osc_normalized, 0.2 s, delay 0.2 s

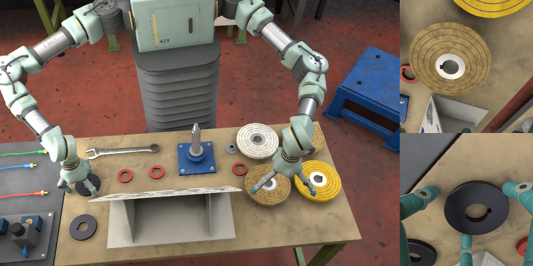R 434 -412 814, 0 0 -100, -19 98 0, 93, tips 0 -49 147, 51 29 146, -49 28 146. L 600 256 906, -1 0 -100, 70 71 0, 142, tips 0 109 127, 96 -55 129, -95 -55 129. Base. Camera 1101 -131 1936, -58 13 -80, 21 98 0

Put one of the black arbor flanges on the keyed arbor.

[0.000, 0.000, 0.000, 0.000, 0.000, 0.000, -0.12, 0.000, 0.013, 0.001, -0.048, -0.032, -0.001, 0.048, -0.032, -0.001, 0.000, 0.000, 0.000, 0.000, 0.000, 0.000, -1.00, 0.000, 0.000, 0.000, 0.000, 0.000, 0.000, 0.000, 0.000, 0.000, 0.000, 0.000, 0.000]
